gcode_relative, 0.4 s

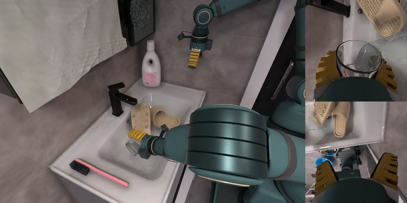R 490 -204 278, 0 0 -100, 0 -100 0, 87. L 617 158 54, 87 -18 -47, -47 4 -88, 65. Camera 363 525 613, 34 -71 -62, -91 -42 -2

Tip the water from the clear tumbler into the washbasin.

T2 G91 G1 X1.6 Y-4.4 Z2.8 A9.9 B-3.2 C-5.7 S40.2
